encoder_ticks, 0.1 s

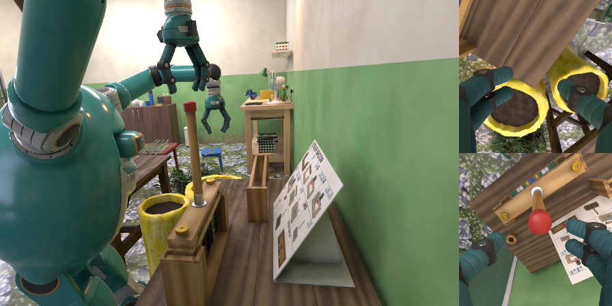R joints 149 75 -89 111 136 -100 31, 327 -164 488, 0 0 -100, 79 62 0, 62, tips 0 -40 146, 12 39 147, -12 39 147. L joints 107 83 -83 104 -74 88 -127, 464 304 285, 0 -1 -100, -99 -16 0, 45, tips 0 32 145, 12 -31 147, -12 -31 147. Torso joints 458. Base. Camera 290 -819 504, 19 94 -28, 98 -21 -6
3744,2899,1031,3310,3591,910,2399,62,0,-40,146,12,39,147,-12,39,147,3267,2996,1104,3235,1207,3044,604,45,0,32,145,12,-31,147,-12,-31,147,458,0,0,2048

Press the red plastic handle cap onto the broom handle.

3749,2939,1041,3301,3593,866,2375,62,0,-40,146,12,40,146,-12,40,147,3268,2997,1105,3237,1207,3044,606,45,0,32,145,12,-31,147,-12,-31,147,457,0,0,2048
